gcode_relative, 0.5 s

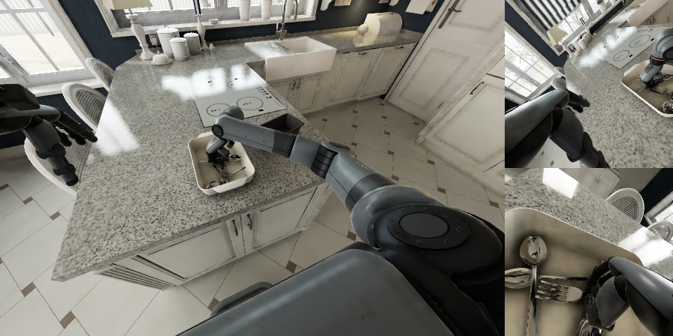R 637 -95 12, -8 -18 -98, 43 88 -20, 0, tips 17 37 107, 24 52 108, 6 44 67, -13 40 59. L 469 199 319, 0 0 -100, -100 0 0, 96, tips 17 13 122, 29 -106 123, 6 -107 125, -18 -107 121. Camera 122 -30 556, 60 -25 -76, -38 -92 0

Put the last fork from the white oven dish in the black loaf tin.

T1 G91 G1 X-21.2 Y11.8 Z3.4 A-1.2 B-0.7 C15.7 S0.0
T1 M100 (middle) 0.0 1.0 -1.7
T1 M100 (ring) 0.0 1.0 -0.5
